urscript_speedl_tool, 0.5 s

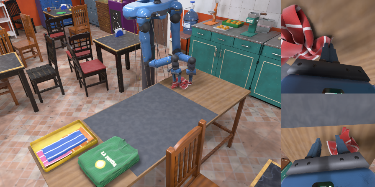R 319 1061 1787, 13 98 -16, -70 21 69, 48. L 482 1142 1924, 1 100 -1, 100 -1 -6, 5. Base. Camera 1981, -2 56 83, 100 3 0

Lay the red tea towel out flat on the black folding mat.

speedl(in_tool([0.000, 0.000, 0.000, 0.00, 0.00, 0.00]), a=5) # right
rq_move(125) # right
speedl(in_tool([0.008, 0.033, -0.042, -0.08, -0.07, 0.35]), a=5) # left
rq_move(254) # left
set_base([0.000, 0.000, 0.000])
